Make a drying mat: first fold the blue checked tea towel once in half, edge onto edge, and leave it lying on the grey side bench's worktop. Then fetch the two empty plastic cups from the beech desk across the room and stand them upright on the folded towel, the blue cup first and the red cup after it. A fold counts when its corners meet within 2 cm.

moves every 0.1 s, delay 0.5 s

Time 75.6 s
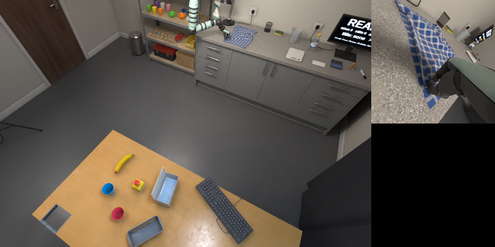C554 R624841827503599487599499514000t511540625i521551626m505543572r489540563l473538557e520806812

Rt508523491m500500497r500501497l500501498
Rm500500497l500501498
Rm500501498r500501498
Rl500501499
Rm500501499r500501499
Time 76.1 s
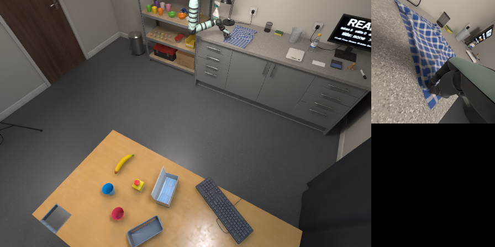C554 R624841827503599487599499514000t509542624i521550626m505544567r489540560l473538554e520806812

Rr500501500l500501499
R498499500498498499500
R497496501496495497500
R496493501494492495500
R494491501492490494500
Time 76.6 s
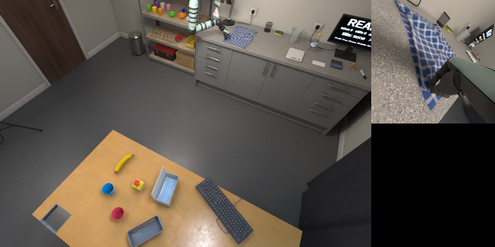C554 R624841827503599487599499514000t508544624i521550625m505545563r488542556l472539551e520806812

R494489501490488492500
R494489502489487492500t510519493
R493490502489487492500
R492492502490488492500
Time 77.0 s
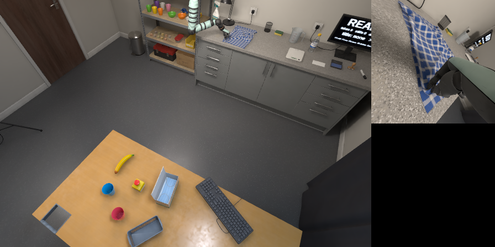C554 R624840827506598484598497520000t507546623i520547625m505545563r488543556l472540551e518806812

R491495501490488492500t510518493
R491497502490487492500
R490498502490487492500
R490498502490487492500
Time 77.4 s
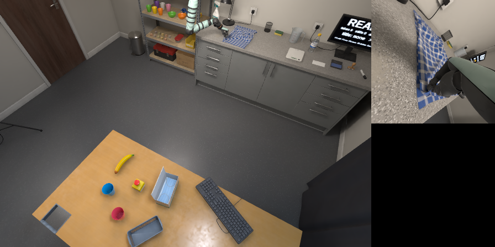C554 R622835827522593471592490538000t507547623i520544623m505545563r488543556l472540551e512805809

R491498502489487492500
R491498501490487492500t508514495
R490500501490487492500i499494496
R490502502490488491500
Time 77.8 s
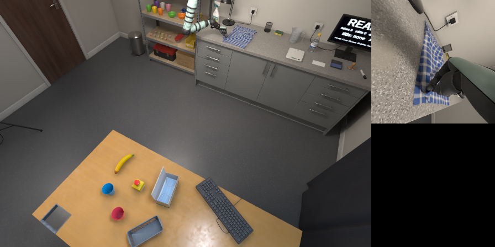C554 R618832828539584463581487557000t507549622i520542622m505546563r488543556l472540551e503802804

R492503501490487491500
R492505501489487492500
R492507501490488493500
R493507500491488493500
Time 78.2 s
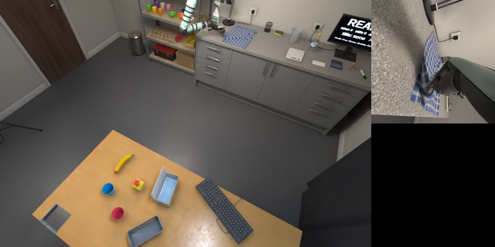C554 R615831828557572460567489574000t509553621i519535619m505547563r488543556l472540551e493799801

R494506501493490494500
R496504502495493496500
R498501501497496498500
hold
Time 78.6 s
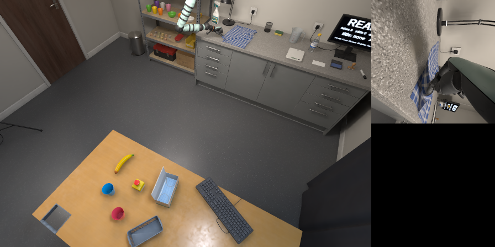C554 R612832829573557462550494587000t508552622i519535619m505547563r488543556l472540551e483795804

hold
hold
hold
R497504498500501500500
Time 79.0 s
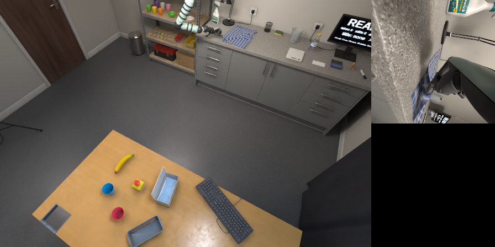C554 R610834829581547466538500592000t508552622i519535619m505547563r488543556l472540551e479793818

R494507497500502501500
R493508497501503501500
R495507496
R497504497500501500500
hold
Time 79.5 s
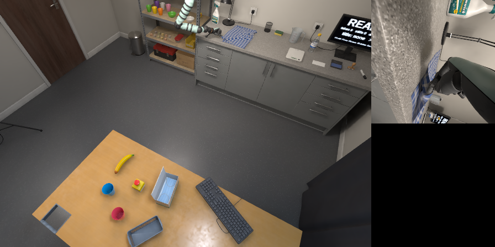C554 R610834829582547467538500593000t508552622i519535619m505547563r488543556l472540551e479793820

hold
hold
hold
Rt507506498i500502501m500497502r500499502l500500502
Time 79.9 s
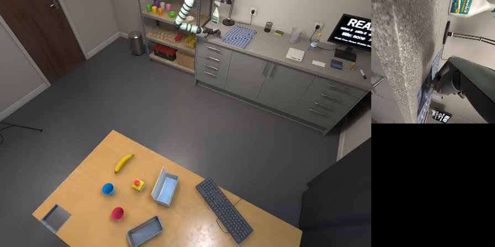C554 R607837828580548465540500591000t508552622i519535619m505547563r488543556l472540551e477792819

Rt504490502i501517506m500497507r500499505l501498505
Rt502479502i502524506m500498507r500497509l500499506
Rt503476503i503529506m500498509l500499505
Rt504473503i503532506r500499505l500499504
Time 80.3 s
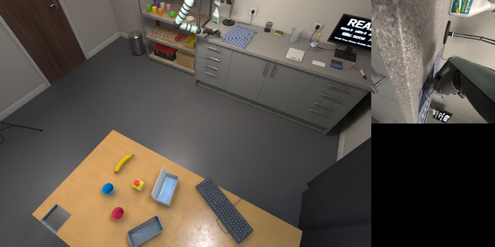C554 R607837827580548464541500591000t508552622i519535619m505547563r488543556l472540551e477792819

Rt504469505i503536508m500499504
Rt505464506i503540509m500500502
Rt507460507i504545510l500500501
Rt512457508i504548511
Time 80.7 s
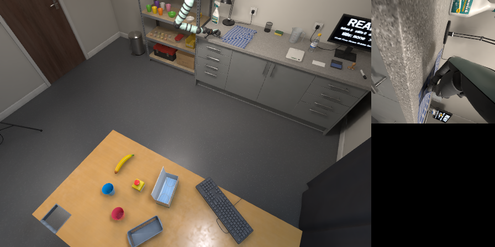C554 R607837827580548464541500591000t510550620i520540618m505544569r489540563l473538556e477792819

Rt506491503i501507502
Rt499512500i499484500
Rt495518500i498480500
Ri499487499
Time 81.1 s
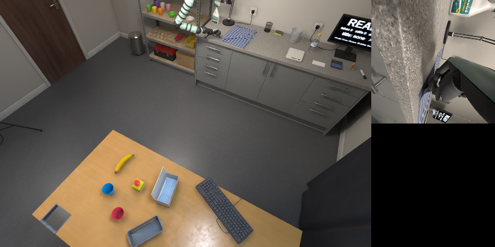C554 R607837827580548464541500591000t509539620i521552620m505543574r489540566l473537559e477792819

hold
hold
hold
hold
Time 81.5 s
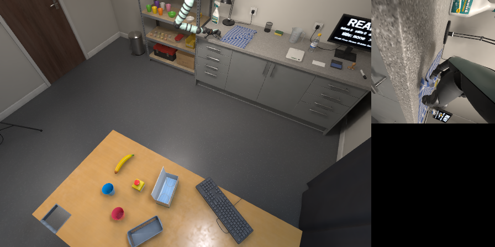C554 R607837827580548464541500591023t517520625i523573626m505544574r489540566l473538560e477792819

hold
R499490501501501502500t500498500i500502500
R499481501502502503500t500499500i500501500
R508478495502502504500t500496500i500505500
R518478489502502505500t500496500
R529482483503503506500t500498500i500502500
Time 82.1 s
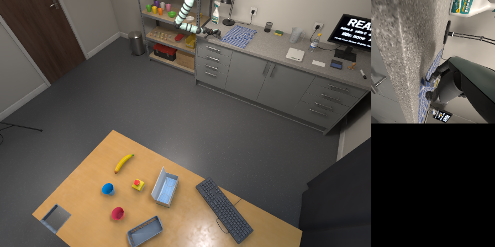C554 R607837827580548464541500591010t515528625i522564626m505544574r489540566l473538560e477792819

R537491475503503506500t500497500i500503500
R544495470503503505500i500502500
R545498469503503506500t500496500i500503500
R544500470503502506500t500499500i500501500
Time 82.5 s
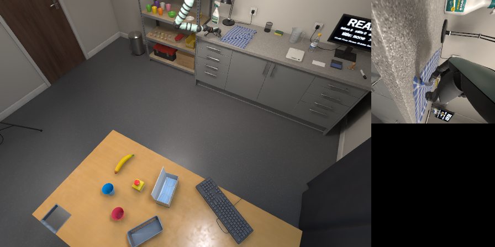C554 R607831827577552464543500590013t515527625i522566626m505544574r489540566l473538560e478792819

R544502470503502506500t500498500i500502500
R544505471504502506500
R545507473504502507500
R544508473503502507500
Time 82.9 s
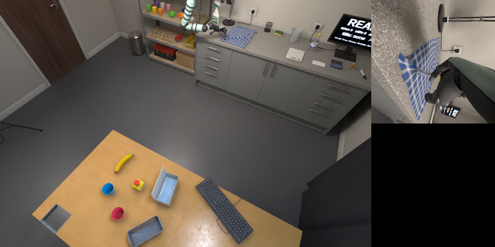C554 R623826817571560463547499588019t515523625i523570626m505544574r489540566l473538560e500801826

R541508475503501506500
R534508479503501505500
R525506485503501503500
R514504492502500502500
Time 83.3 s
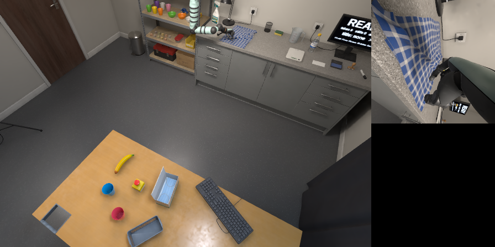C554 R642827804564568464550500587022t515521625i523572626m505544574r489540566l473538560e527806815

R505501496
R501500499
hold
hold
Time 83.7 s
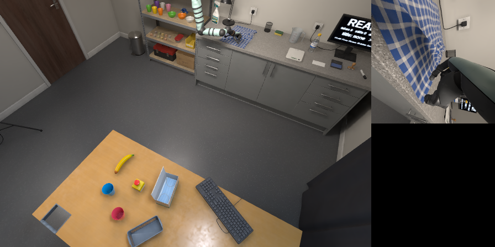C554 R660831793556575466552501586023t515520625i523573626m505544574r489540566l473538560e548803804

R503500498502500503500
R506501496504500506500
R511500491507500509500
R512502489510499513500
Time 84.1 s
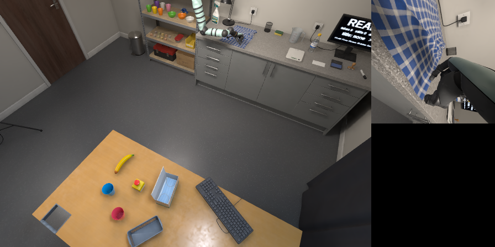C554 R664832791555577467552500586023t515520625i523573626m505544574r489540566l473538560e553801801

R515501487511499514500
R515501489511499514500
R510505491509500512500
R507509493506500508500
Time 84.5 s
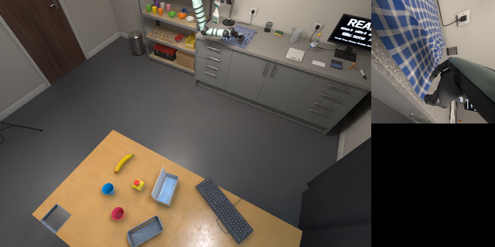C554 R665833790551580469552500586023t515520625i523573626m505544574r489540566l473538560e556800799

R503515498
R502514500501500501500
R500509501
R500503499
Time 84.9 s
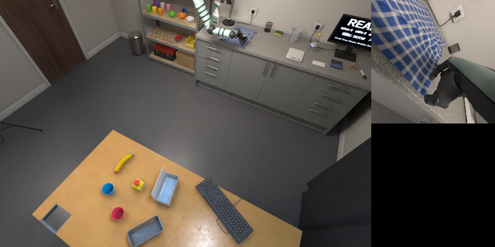C554 R670834786534592483551497586023t515520625i523573626m505544574r489540566l473538560e574788787

hold
hold
hold
hold
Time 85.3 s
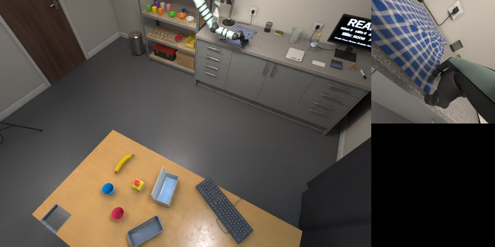C554 R672840784527596489551496586023t515520625i523573626m505544574r489540566l473538560e579783783

R500501500
hold
R500501501
hold
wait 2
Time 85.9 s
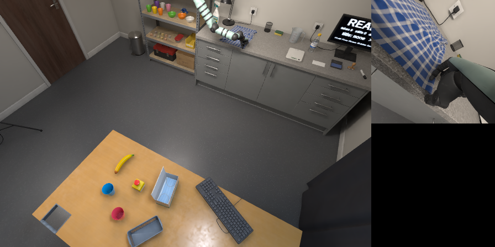C554 R672840784527596489551496586023t515520625i523573626m505544574r489540566l473538560e579783783

R500500500499499500500
R500501500497499501500
hold
R500501500499500501500
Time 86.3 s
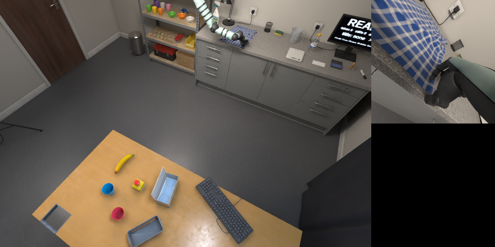C554 R672841784527596489551496586023t515520625i523573626m505544574r489540566l473538560e579783783

R500502500t501503500i500497500
R501502503t501507499i500494499m500500499l500500499
R501502504499502500500t500502500i500499500m500500501l500500499
R501502503t500504500i500497500m500500501l500501500
R500502504500502500500t500504500i500497500l500500501
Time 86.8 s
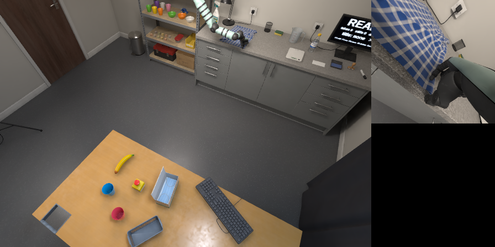C554 R672841784526595486551498586023t515520625i523573626m505544574r489540566l473538560e579783784

R501502504502503499500i500497501
R500502504502504499500t500505500i500497501m500500499
R500502504502504499500t500504500i500497501
R501503505501504499500t500504500i500496500
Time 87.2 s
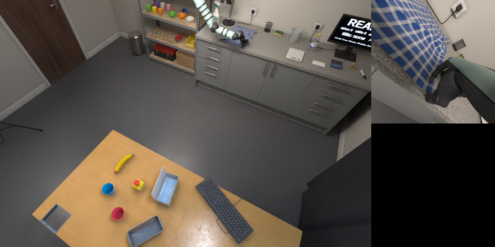C554 R673841785526595485552499586017t515525624i522569625m505544574r489540566l473538559e579784785

R501502504t500504500i500496500
R501502504t500505500i500497501
Rt500505500i500497501
R500502502t500505500i500496501
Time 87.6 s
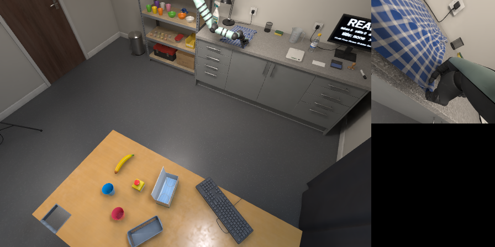C554 R673841787526595486555497583010t515529624i522564625m505544575r489540566l473538560e578786786

Rt500506500i499495500
Rt500507499i499493499
Rt501509499i499493498
Rt501510499
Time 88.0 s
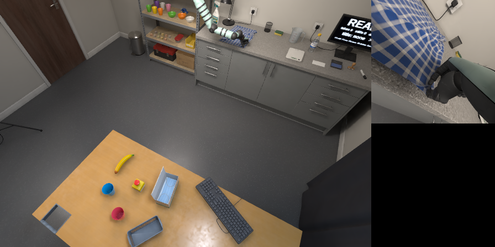C554 R674841788527595486558496581002t515533625i521557625m505544574r489540566l473538560e577787788

Rt502507499i500496499
Rt503514495i499488495m500500499r500500499l500500498
Rt504523491i498478490m500500497r500500497
Rt505528488i498473486l500500497
